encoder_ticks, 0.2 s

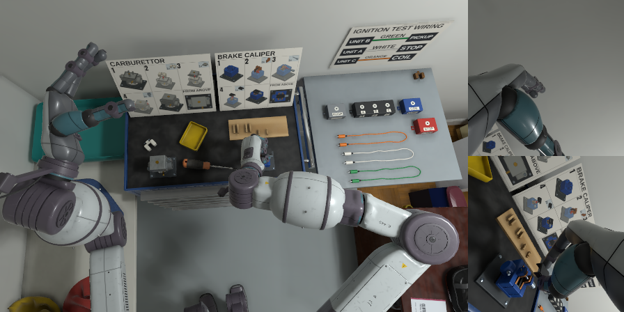R joints -29 120 62 128 49 -95 62, 672 -355 115, 5 -57 -82, 99 -10 12, 7, tips 21 39 153, 24 77 154, 9 56 79. L joints 103 1 -10 108 30 -83 111, 757 -32 610, 34 -93 17, -94 -32 14, 119, tips 21 14 152, 30 -130 154, 6 -130 154. Torso joints 398. Base. Camera 443 -180 1077, 24 -7 -97, -26 -96 0
1719,3415,2755,3506,2602,971,2752,7,21,39,153,24,77,154,9,56,79,3224,2055,1929,3281,2387,1103,3317,119,21,14,152,30,-130,154,6,-130,154,398,0,0,2048

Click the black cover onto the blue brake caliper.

1707,3449,2761,3493,2637,910,2809,0,22,48,151,25,69,152,9,56,79,3225,2055,1929,3280,2387,1103,3317,119,21,13,152,30,-130,154,6,-130,154,397,0,0,2048
